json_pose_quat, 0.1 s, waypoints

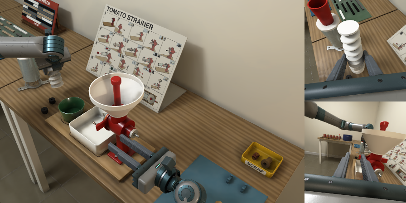R 487 -54 218, 0 100 -1, 100 0 0, 35. L 646 520 134, 23 61 -76, 95 -31 4, 51. Base. Camera 93 -508 888, 58 49 -65, 65 -76 2
{"right": {"position": [0.487, -0.054, 0.218], "rotation": [0.498, -0.503, -0.500, -0.499], "gripper": 0.035}, "left": {"position": [0.646, 0.520, 0.134], "rotation": [0.188, -0.756, -0.556, -0.290], "gripper": 0.051}, "base": [0.000, 0.000, 0.000]}

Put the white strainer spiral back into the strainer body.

{"right": {"position": [0.487, -0.053, 0.218], "rotation": [0.498, -0.502, -0.501, -0.499]}, "left": {"position": [0.615, 0.431, 0.171], "rotation": [0.033, -0.766, -0.635, -0.096], "gripper": 0.041}}
